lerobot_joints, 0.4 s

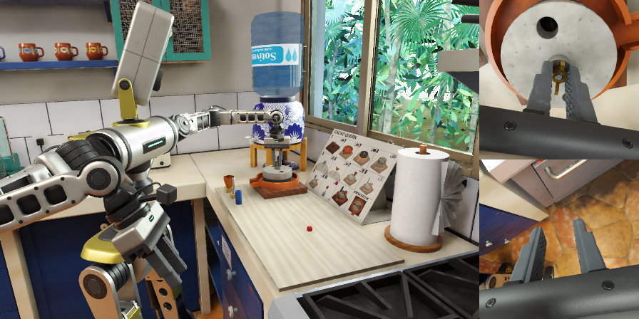R joints 132 104 -118 135 -97 77 19, 358 -352 196, 49 12 -87, 25 -97 0, 31. L joints 27 90 -26 85 -90 91 -87, 356 562 134, 0 0 -100, -99 -13 0, 15. Torso joints 487. Base. Camera 622 -776 531, -30 92 -27, 95 30 -4
{"right_j1.pos": 131.5, "right_j2.pos": 104.0, "right_j3.pos": -117.6, "right_j4.pos": 134.9, "right_j5.pos": -97.1, "right_j6.pos": 77.2, "right_j7.pos": 18.7, "right_grip.pos": 28, "left_j1.pos": 27.1, "left_j2.pos": 89.8, "left_j3.pos": -26.5, "left_j4.pos": 85.4, "left_j5.pos": -90.2, "left_j6.pos": 90.5, "left_j7.pos": -87.1, "left_grip.pos": 13, "t1.pos": 487.2, "forward.pos": 0.0, "left.pos": 0.0, "turn_left.pos": 0.0}

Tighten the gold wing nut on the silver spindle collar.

{"right_j1.pos": 131.5, "right_j2.pos": 104.1, "right_j3.pos": -117.6, "right_j4.pos": 134.9, "right_j5.pos": -97.1, "right_j6.pos": 77.2, "right_j7.pos": 18.6, "right_grip.pos": 28, "left_j1.pos": 27.0, "left_j2.pos": 89.9, "left_j3.pos": -26.5, "left_j4.pos": 85.7, "left_j5.pos": -90.1, "left_j6.pos": 90.4, "left_j7.pos": -88.6, "left_grip.pos": 1, "t1.pos": 487.2, "forward.pos": 0.0, "left.pos": -0.1, "turn_left.pos": 0.0}
